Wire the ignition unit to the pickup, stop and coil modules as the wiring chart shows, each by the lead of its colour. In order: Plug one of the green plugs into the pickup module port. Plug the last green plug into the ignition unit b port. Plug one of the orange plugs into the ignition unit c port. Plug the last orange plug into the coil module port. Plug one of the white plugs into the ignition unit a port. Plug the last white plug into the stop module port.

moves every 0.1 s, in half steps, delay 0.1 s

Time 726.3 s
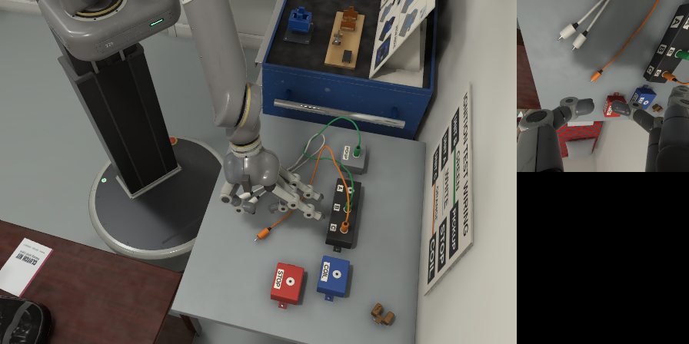C557 R501717365513596476598483486026t500474658i530619662m500523660r470624658e463572434

R506508498485548521500e584552575
R507512500475546521500e585560582
R506516501470544520500e585576589
R504526499466544518500e585598596
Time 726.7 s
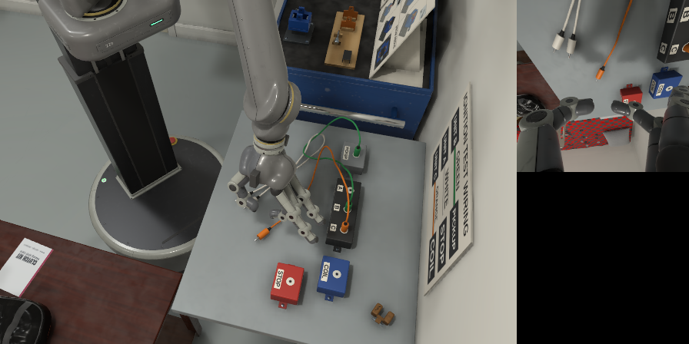C557 R501718364490594468588493452026t500474658i530619662m500523660r470624658e480582449

R506534498465540516500e574610584
R506542498471530511500e553598555
R502544499482520506500e534578530
R499530498492510503500
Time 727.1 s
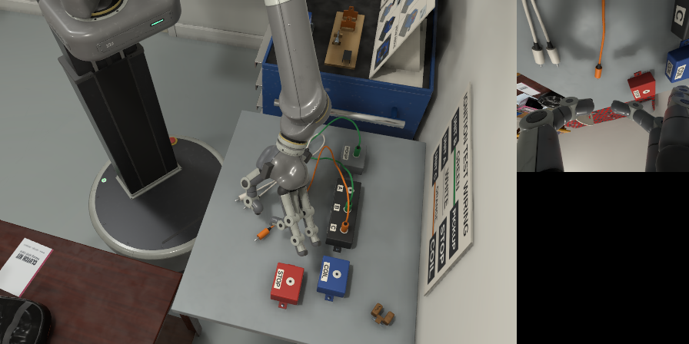C557 R502724364469583454571488430026t500474658i530619662m500523660r470624658e494602465

R499512498
hold
hold
R498514501500500500500
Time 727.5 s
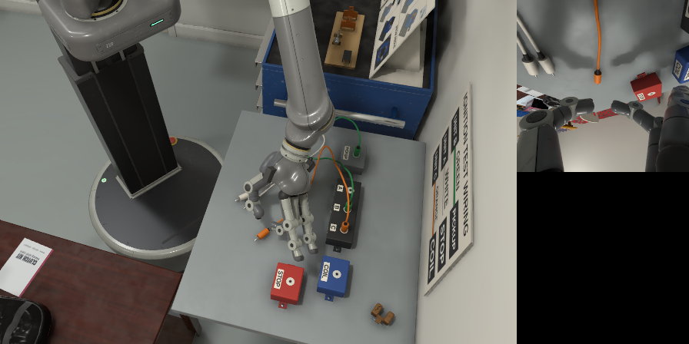C557 R502728363466581453567486427026t500474658i530619662m500523660r470624658e497608466

R500528500500502500500
R500536500498504501500
R500540500
R501538502499502498500
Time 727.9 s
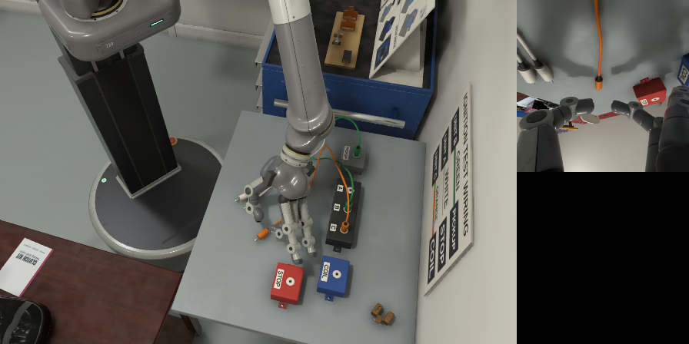C557 R502733363465581453566486426026t500474658i530619662m500523660r470624658e498613465

R498536501499502498500
R499528498
R500520500
R500514500
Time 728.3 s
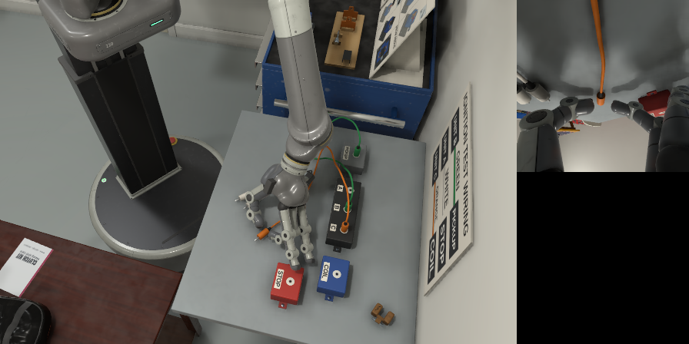C557 R502741363464581453565485426026t500474658i530619662m500523660r470624658e499619464

R500510500
R500504500
R500504500
Rt500500501
hold
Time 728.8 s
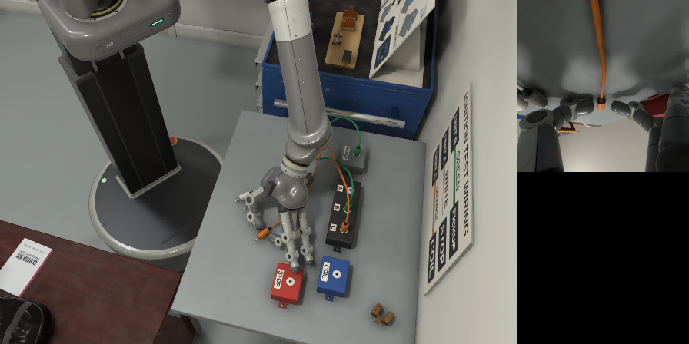C557 R502743364465581453565486426025t500475657i530619662m500523660r470624658e499621464

Rt500503501m500496500r500501499
Rt500504501m500495500
Rm500495500
Rt500503501m500495500
Rt500503501m500495500
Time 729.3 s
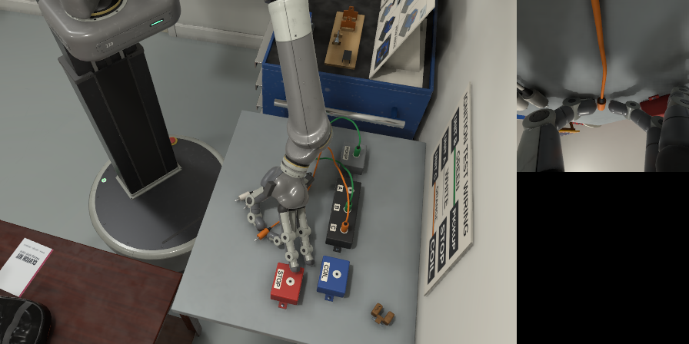C557 R502743364465581453565486426017t500478657i530619662m500519660r470623659e499621464

Rm500495500
Rt500503500m500495500
Rt500504500m500495500
Rt500504500m500499500
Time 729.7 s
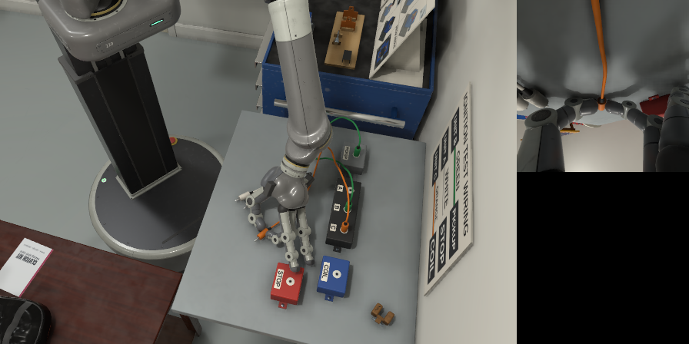C557 R502743364465581453565486426009t500481658i530619662m500513660r470623659e499621464

Rt500504497i500504496m500491494r500500499
Rt500510493i500501499m500481487r500497503
Rt500515490i500497502m500473481r500493505
Ri500495504m500474482r500492506
